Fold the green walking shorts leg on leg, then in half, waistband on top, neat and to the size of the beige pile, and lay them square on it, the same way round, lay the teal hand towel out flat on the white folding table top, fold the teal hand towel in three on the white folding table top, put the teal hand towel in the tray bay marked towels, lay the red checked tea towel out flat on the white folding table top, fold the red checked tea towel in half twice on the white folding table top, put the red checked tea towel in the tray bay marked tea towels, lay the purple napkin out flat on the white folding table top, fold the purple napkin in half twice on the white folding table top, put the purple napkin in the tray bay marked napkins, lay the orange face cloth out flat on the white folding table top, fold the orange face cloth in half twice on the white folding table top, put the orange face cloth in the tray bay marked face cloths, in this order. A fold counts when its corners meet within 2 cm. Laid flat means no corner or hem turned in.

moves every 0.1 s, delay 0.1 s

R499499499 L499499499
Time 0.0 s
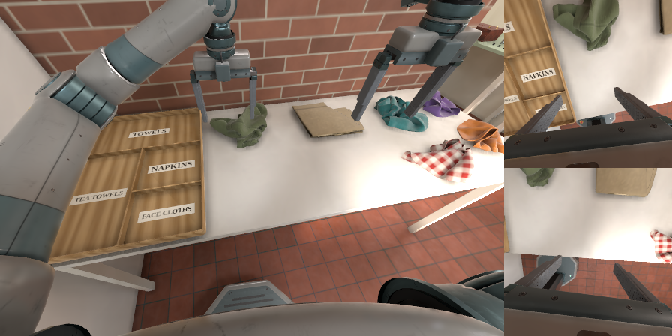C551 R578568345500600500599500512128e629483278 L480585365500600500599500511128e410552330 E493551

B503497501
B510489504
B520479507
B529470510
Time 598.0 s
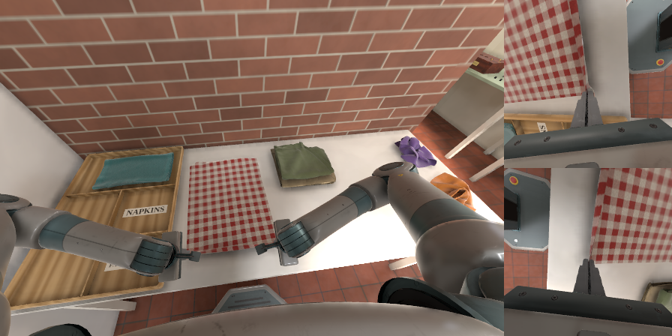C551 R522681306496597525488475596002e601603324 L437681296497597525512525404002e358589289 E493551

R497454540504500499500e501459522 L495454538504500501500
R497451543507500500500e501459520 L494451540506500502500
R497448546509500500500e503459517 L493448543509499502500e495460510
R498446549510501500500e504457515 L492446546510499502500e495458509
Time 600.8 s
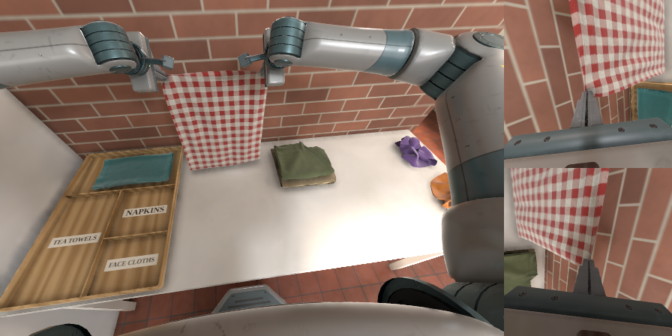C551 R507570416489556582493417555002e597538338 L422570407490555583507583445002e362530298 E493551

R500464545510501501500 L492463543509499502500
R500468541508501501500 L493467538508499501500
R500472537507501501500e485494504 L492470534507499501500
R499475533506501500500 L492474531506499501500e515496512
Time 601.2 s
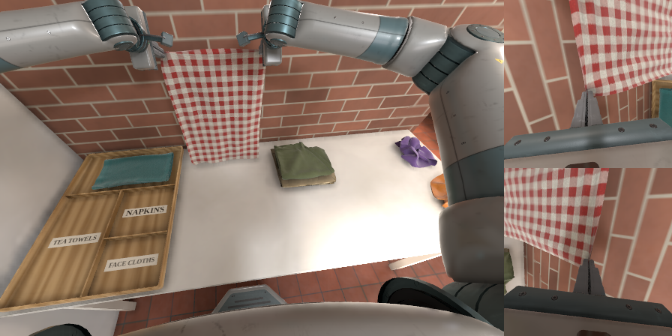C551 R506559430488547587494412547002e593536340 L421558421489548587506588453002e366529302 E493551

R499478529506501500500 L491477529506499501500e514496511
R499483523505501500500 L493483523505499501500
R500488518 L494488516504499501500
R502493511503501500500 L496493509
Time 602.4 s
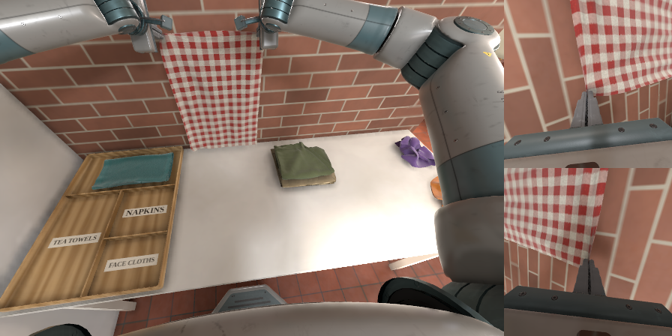C551 R504551443488540591495408540002e587534341 L419550433489541591505591460002e371527306 E493551

hold
hold
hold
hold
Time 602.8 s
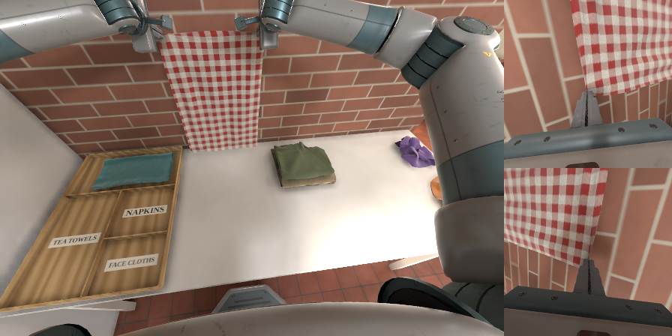C551 R504551443488540591495408540002e587534341 L419550433489541591505591460002e371527306 E493551

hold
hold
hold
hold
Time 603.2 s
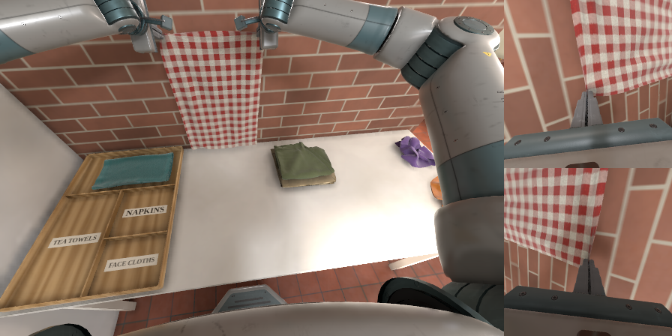C551 R504551443488540591495408540002e587534341 L419550433489541591505591460002e371527306 E493551

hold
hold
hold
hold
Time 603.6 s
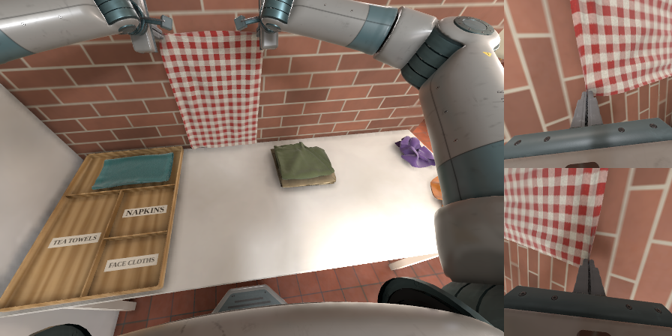C551 R504551443488540591495408540002e587534341 L419550433489541591505591460002e371527306 E493551

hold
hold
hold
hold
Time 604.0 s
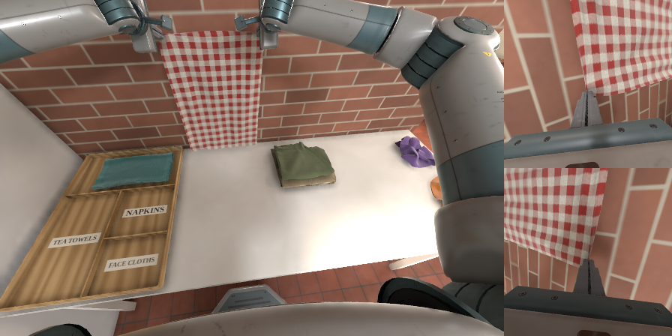C551 R504551443488540591495408540002e587534341 L419550433489541591505591460002e371527306 E493551

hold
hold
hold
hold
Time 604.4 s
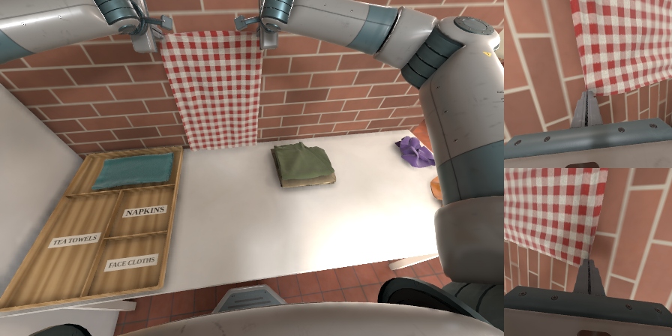C551 R504551443488540591495408540002e587534341 L419550433489541591505591460002e371527306 E493551

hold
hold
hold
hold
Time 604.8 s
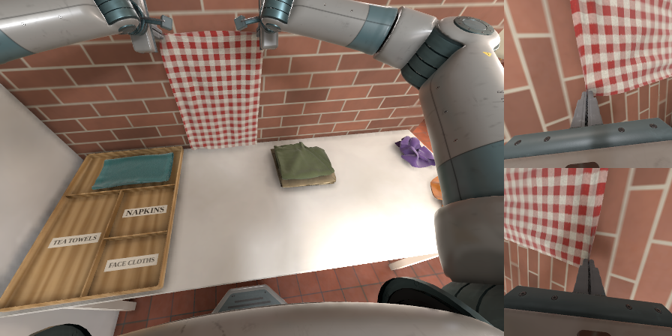C551 R504551443488540591495408540002e587534341 L419550433489541591505591460002e371527306 E493551

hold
R506505487497501499500 L499507486498499500500
R508513473494501499500 L501516473495499500500
R511523456491501499500 L504527455491499499500
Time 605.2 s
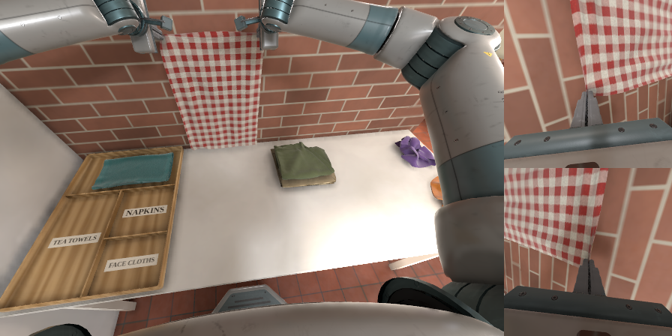C551 R504552441488541590495409541002e587534341 L419551432489541590505591459002e371527306 E493551

R513532444488501498500 L505534443488499499500
R514537437487501498500 L506538435486499499500e482501484
R514540435486501498500 L505540432485499499500e483501483
R514542435485501498500e519505493 L505542432485498499500e484502484
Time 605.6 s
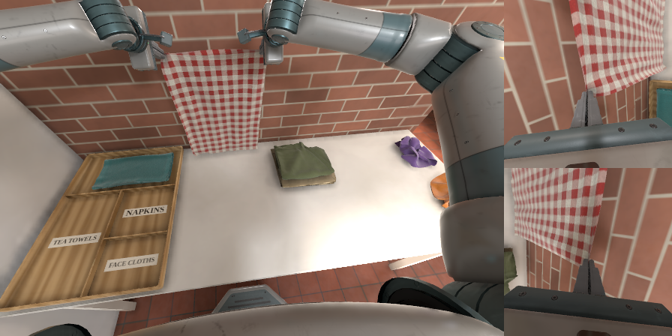C551 R507563423488553584494415552002e596535339 L422563413490553584506585447002e364528300 E493551

R514545435485501497500e517506494 L505545433485498499500e485505486
R513549436485501497500e514508495 L504548434485498499500e486507488
R512554437485501497500 L504552435484499499500e487510489
R511557439484501497500 L502555436484499499500e488513490
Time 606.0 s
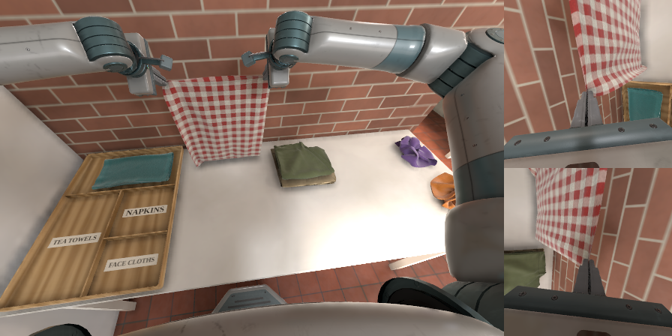C551 R510575406489564576492423563002e600537337 L424575396491564577508577437002e360529297 E493551

R511558440484501497500 L501556438484499499500e489514492
R511558440484501497500 L502555439484499499500
R511558440484501497500 L503555439484498499500
R512559441484501497500 L504555439484498499500
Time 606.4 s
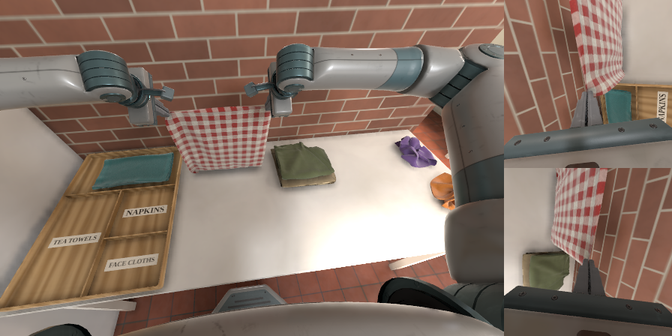C551 R512593388490575565491434575002e603542336 L426592377493575566509566425002e357533294 E493551

R513558442485501496500 L505555441484499499500
R512556443485501496500 L505554443484499499500e497518500
R510553443485501496500 L504553444484499499500e498518500
R509552444485501497500 L504553443484499499500e497519500
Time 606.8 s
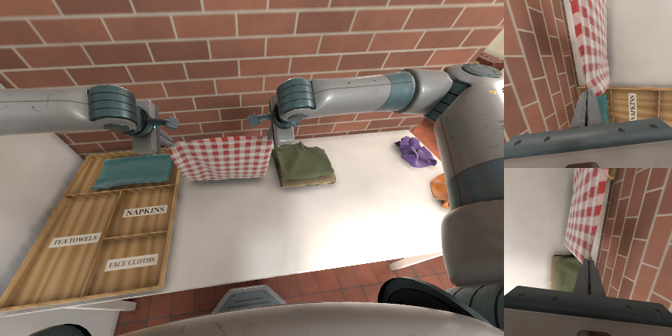C551 R514611370492585553489447584002e605550336 L428609360494585553510553416002e355539293 E493551

R507553444485501497500 L504554441485499499500e499522501
R508554445486501497500 L504554441486499499500
R508556445486501497500 L505555442487499500500
R510555444488501497500e499533498 L505555442487499500500
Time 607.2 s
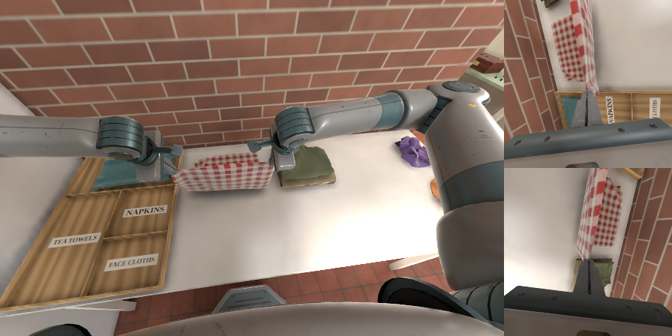C551 R516629352494592538489462592002e604561336 L431628341496592538512538408002e354548293 E493551

R511555443488500498500 L505556441488500500500
R511554442489500498500 L505557441489500499500
R511554441489500498500 L505558442489500499500
R510554442489500497500 L505557444489499499500e503538499
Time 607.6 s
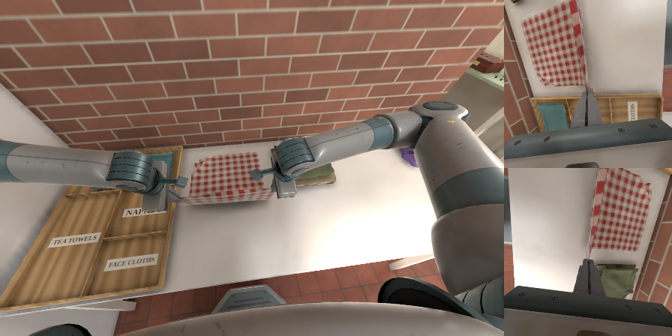C551 R518644337495596528488472595002e604569335 L433643326497596528512529405002e354556293 E493551

R509553444489500497500 L505555445489500500500
R509551448489500497500 L505551447489500500500
R510548451490501498500 L506547450489500500500
R509545456492500498500 L506544454491499500500
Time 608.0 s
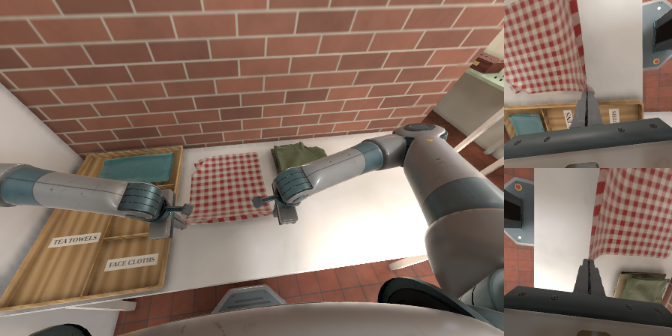C551 R520660321497598517488483598002e603582333 L435660310498598517512517402002e355568293 E493551

R509543459494500499500 L506541459493499500500
R508541462496500499500 L505540462
R507538463497500499500e499530487 L504538464497500500500
R506536465 L502537466e506530493
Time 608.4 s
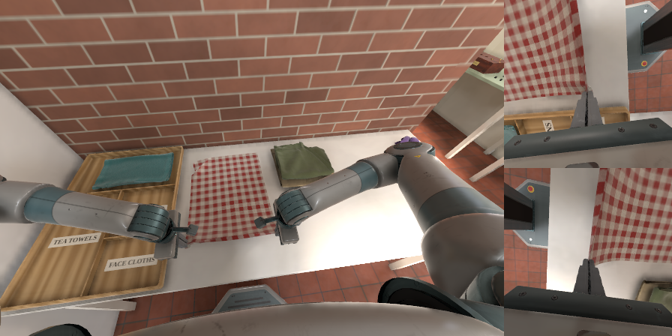C551 R522674308498599511488489599002e603594328 L437673298499599511513511401002e357579292 E493551

R506535466498500499500 L501535468498500501500
R506534469498500499500 L501533470498500501500
R506532472498500499500 L502531471
R506527476 L501525475
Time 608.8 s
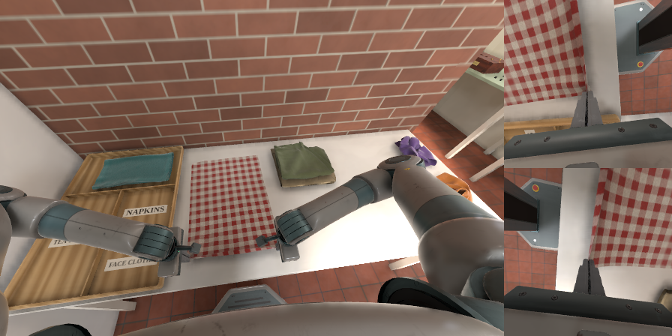C551 R524686298498600509488491599002e602605323 L438685288499600509513509401002e359591289 E493551

R505521481 L501519480499500500500
R504513488499500499500 L500512487
hold
hold
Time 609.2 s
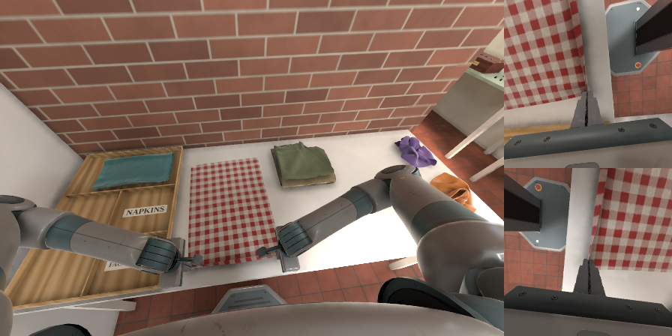C551 R524691294498600508488492599002e602609320 L439690283500600508512508401002e360595287 E493551

hold
hold
hold
R503499494502500500515 L498499493502500502514
R503498489504500500532 L498498489503500502532
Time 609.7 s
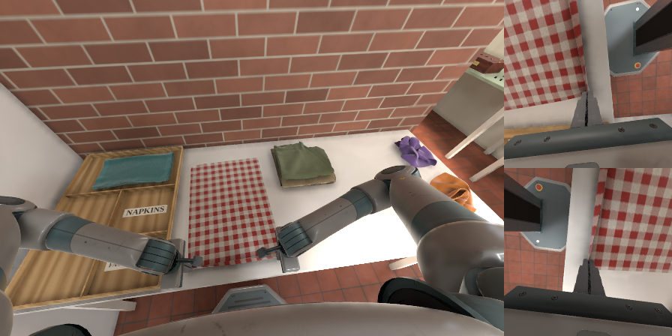C551 R524691294498600508487492599003e602609320 L439691283500600508512508401002e360596287 E493551

R502495485502500500500 L500495485502500501500
R501491485499500500500 L501492486499500500500
R501483496495500499500 L500483497495500499500
R500476509493500499500 L498475512493500499500
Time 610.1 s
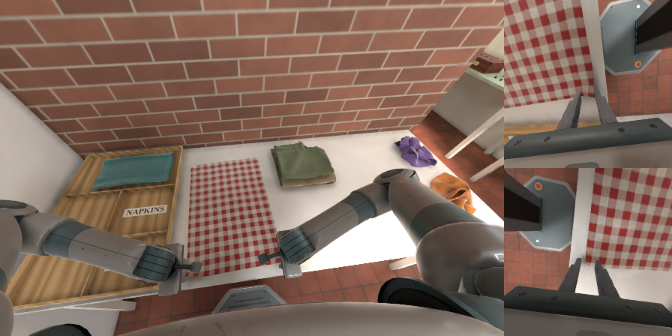C551 R525690290499600509488490599034e602611319 L438690280499600510512510401034e360597286 E493551

R498472522493500499500 L497470523492500499500
R497472527494500499500e503465520 L497470527
R498479521e502473515 L498478520496500500500
Re501483509 L499487511
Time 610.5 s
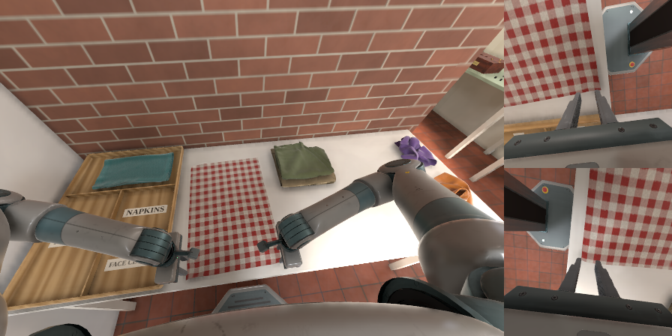C551 R525682296500600502487498599034e603601324 L437681285500600502512502401034e357586289 E493551

R500494503499500500500 L500495504499500500500
hold
hold
hold
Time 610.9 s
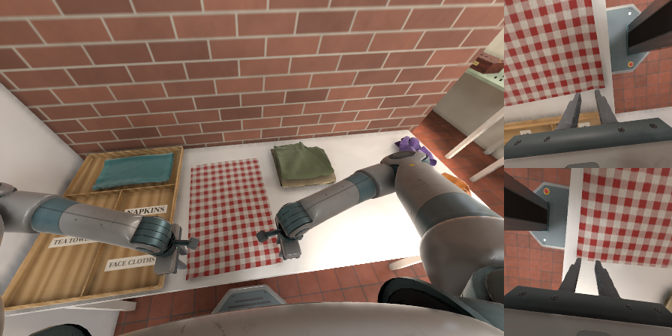C551 R524680298500600501487499599034e603600325 L437679288500600500512501401034e357585290 E493551

hold
hold
R501500499
hold
L501499499
R501500500
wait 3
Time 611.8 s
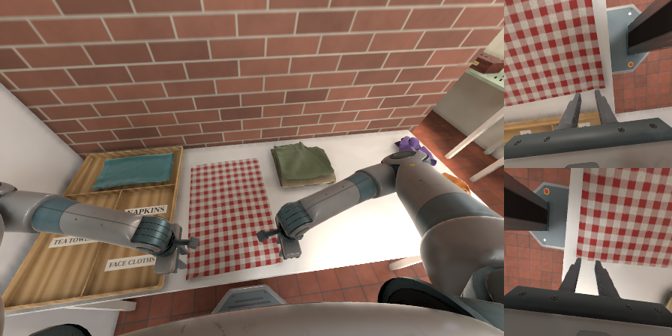C551 R525680298500600500487499599034e604599325 L437679288500600500512500401034e358585290 E493551

B501500500
B508503501
B520509502
B532515503
B540518503
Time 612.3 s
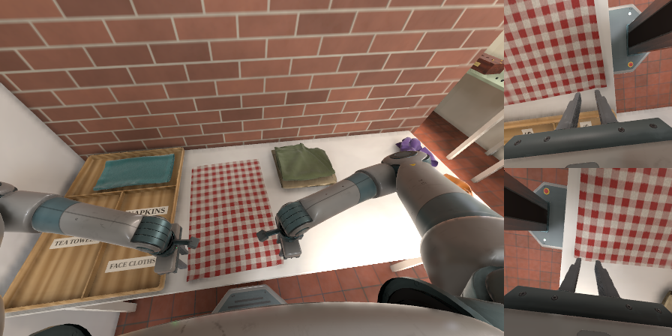C551 R524680299499600501487499599034e602599327 L437679289499600501512501401034e356585293 E493551

B542518503
B536516503
B525511502
R503498493 L503497493
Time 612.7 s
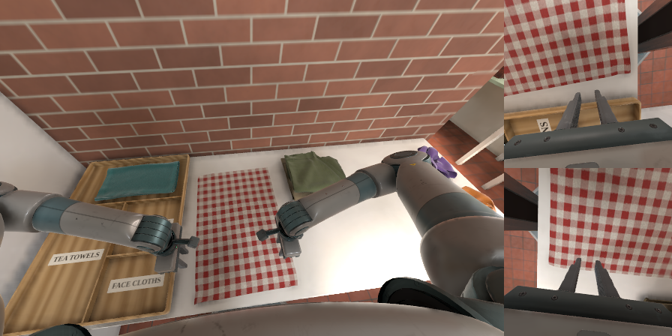C552 R525681297500600500487500599034e605599323 L438680287500600500512500401034e359585288 E493551

hold
hold
hold
hold
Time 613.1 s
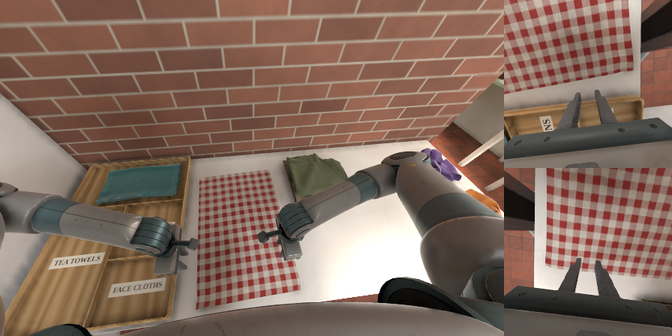C551 R525680298500600501487499599034e603600326 L437679288500600501512501401034e357585291 E493551

hold
hold
hold
hold
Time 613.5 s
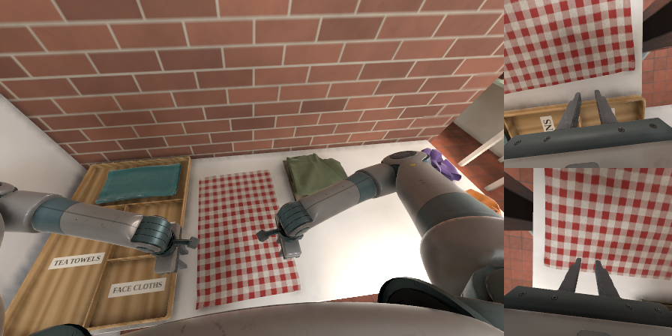C551 R525680298500600500487500599034e604599325 L438679287500600500512500401034e358585290 E493551

hold
hold
hold
R499498513 L500499512
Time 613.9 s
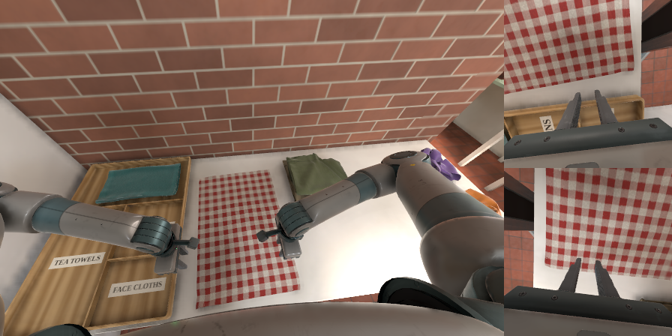C551 R525680298500600501487499599034e603599325 L437679288500600500512500401034e358585290 E493551

R498497527 L500498524
R497496545 L500496541
R496495557 L499494553500499500500
R497493564500499500500 L498494562
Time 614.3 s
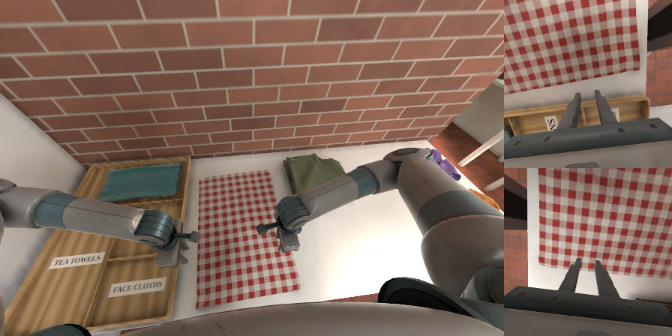C551 R524680307500600500487500599034e604594327 L437679296500600500512500401034e359581293 E493551

R498492566 L497495566e510478519
R499493566 L498496567
R498495567 L498496567
R498496567 L499496568
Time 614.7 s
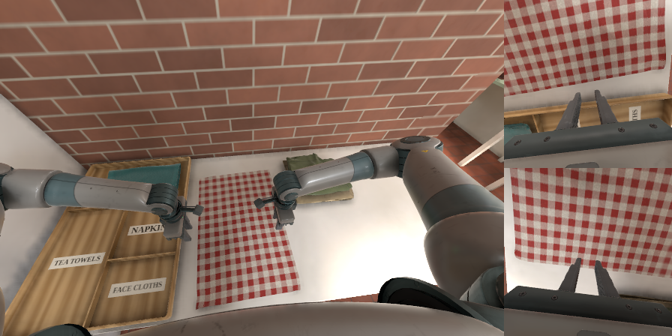C551 R523678327500600500486500599034e604587330 L436678316500600500513500401034e362576299 E493551

R497495568501499500503e489483512 L499496569501499500503
R496494569e485484513 L498496569
R495494569501499500496e481487514 L497496567501499500495
R495494569e478490513 L497494565
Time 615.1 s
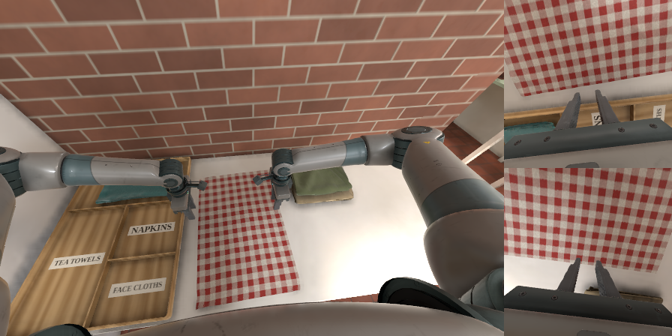C551 R522677348500600500485500599035e600582334 L436677337499600500514500401037e368573305 E493551

R494494569e475493513 L498492564
R493493568e471494513 L499492565501499500500
R493494568e467496514 L499494566
R494496568501499500500e463498513 L498496566
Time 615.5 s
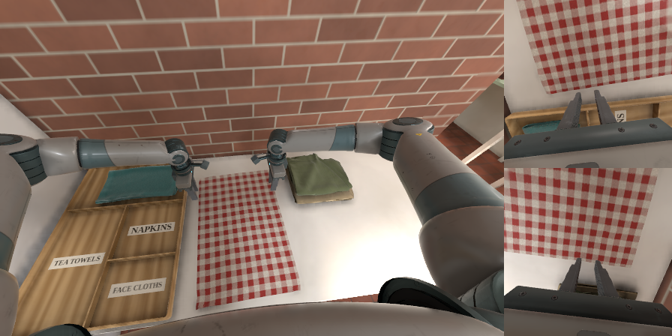C551 R520676368500600500485500599033e595580337 L435676355500600500514500401033e373572310 E493551

R496496566 L497496563501499500500
R496496557 L497495555
R497496544 L497495543
R497497527501500500500 L498496527
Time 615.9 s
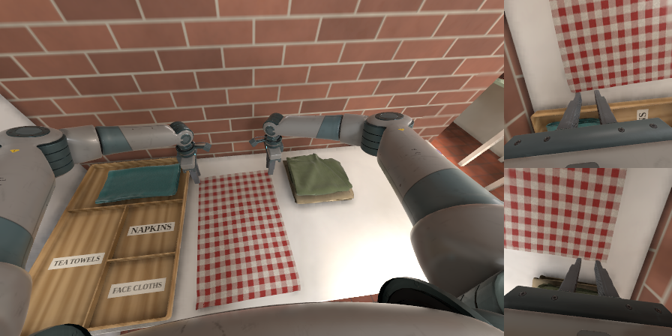C551 R519675388500600499484501599033e584580340 L434675375500600499515499401033e383572316 E493551

hold
R499498504 L499498505
hold
L500499500
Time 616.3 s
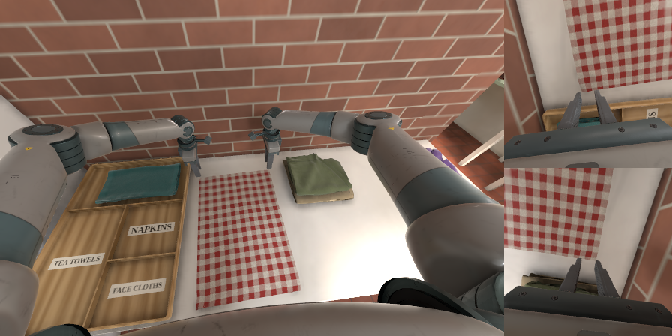C551 R518674395500600500484500599033e579580341 L434674382500600500516500401033e387573318 E493551

hold
R501501500 L500501499
R500512504 L500511501e510507504
R500524508 L501524503
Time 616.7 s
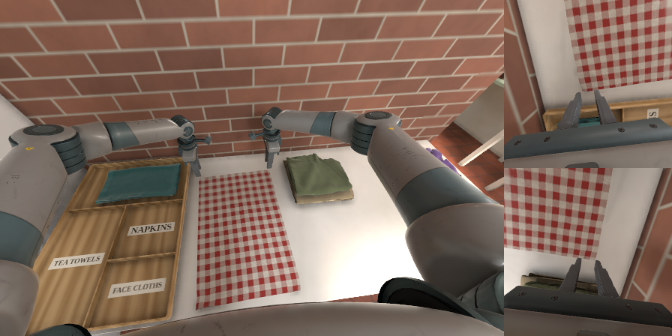C551 R518675396500600500484500599033e578580341 L433675383500600500516500401033e387574318 E493551

R500537511 L502537505
R500543512 L502545506
R501543508 L501545504
R501538504 L501539503
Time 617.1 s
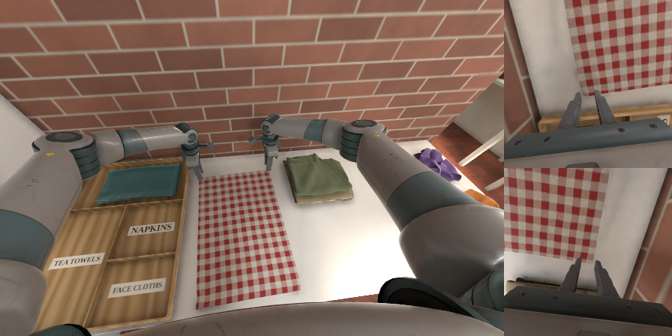C551 R518688399500600499484501599033e571588340 L434688384500600500516500401033e393582319 E493551

R502528500 L500529501
R501519499 L501519500
R501511499 L500510500
L500504499500500500500
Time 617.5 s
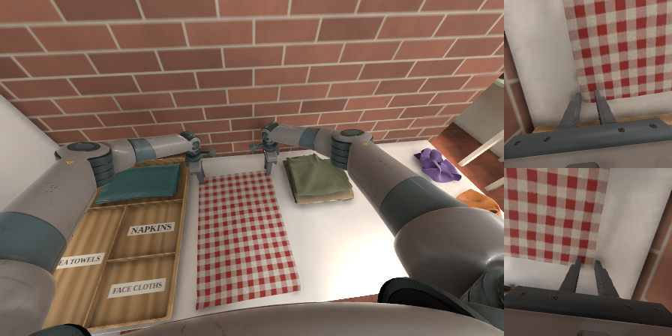C551 R518695400500600500484500599033e567592339 L434695385500600500516500401033e397587319 E493551

hold
hold
hold
R500504499500500500494 L500504499500500500494
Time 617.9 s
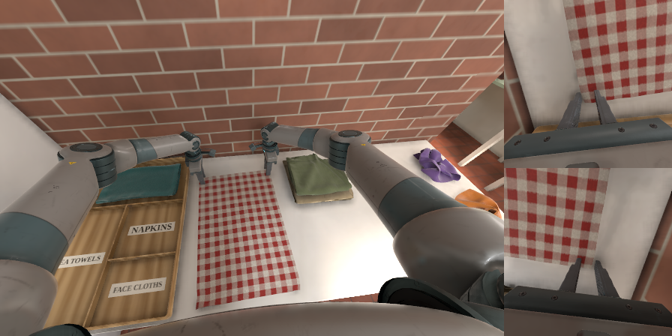C551 R518695401500600500484500599033e566593340 L434695386500600500516500401033e397587320 E493551

R501504499
R501505499
R501505499501500500497
hold
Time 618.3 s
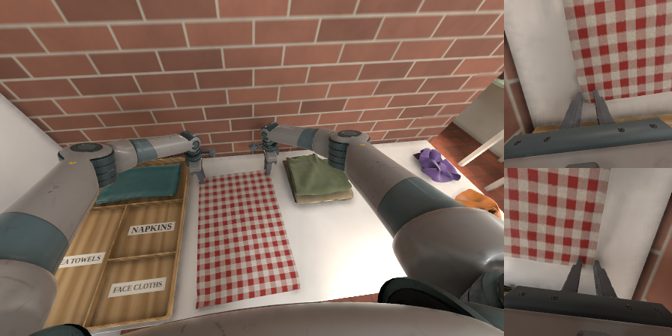C551 R518695401500600499484501599025e566593340 L434695386500600500516500401027e398588320 E493551

hold
R501505499501500500496 L500504499500500500494
hold
R501505499501500500494 L500504499500500500494
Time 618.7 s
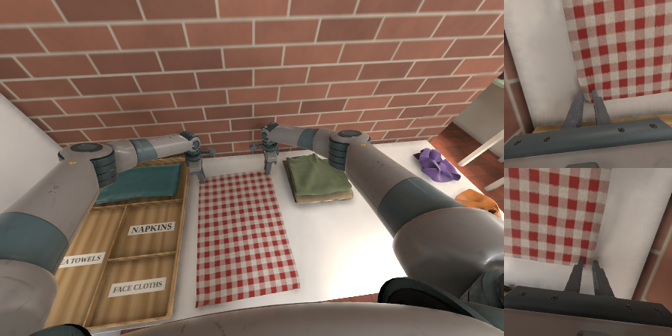C551 R518695401500600499484501599022e566593340 L434695386500600500516500401022e398588320 E493551

R502505498 L500504498
R502505498501500500492 L500504498500500500494
R502504497
R502504497500500500493e498500500 L499504498500500501496
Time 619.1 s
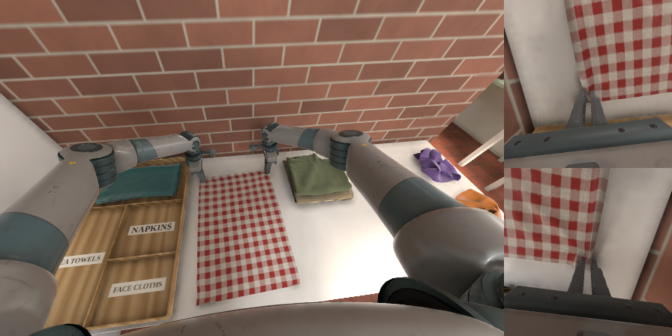C551 R518695401500600500484500599014e566593340 L434695386501600500516500401012e398588320 E493551

hold
R502504497500500500494
R502504497500500499494 L498504497
R502505497500500499495
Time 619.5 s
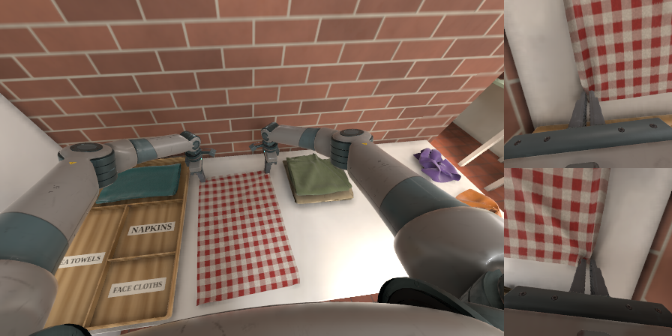C551 R518695400499600500484500599010e567592340 L434695386500600500516500401007e398587320 E493551

R502505497500500499495
R502505497500500499495 L498504497500500500500
hold
hold
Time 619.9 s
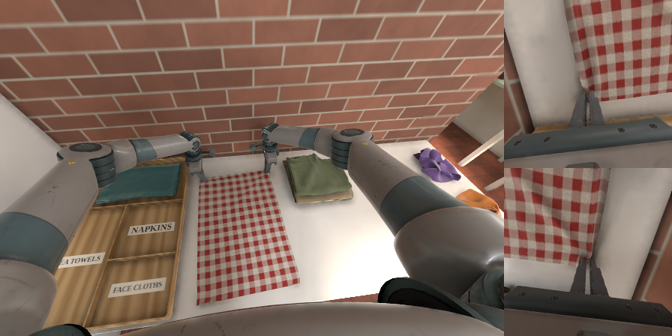C551 R518695400500600501484499599009e567592340 L434695386500600500516500401007e397587320 E493551

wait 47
R502504497 L499503497
R502503497 L499502497
R502501498 L499500497
R503498497 L499498497e502497502
R503493496 L499493495
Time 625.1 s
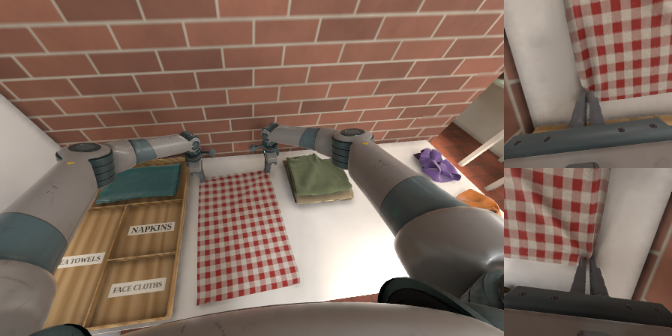C551 R518695400500600501484499599009e568592339 L434695386501600500516500401007e397587319 E493551

R504488493 L499487494
R503479492 L500479492500500501495
R501472490 L501473492
R500470490 L502472492
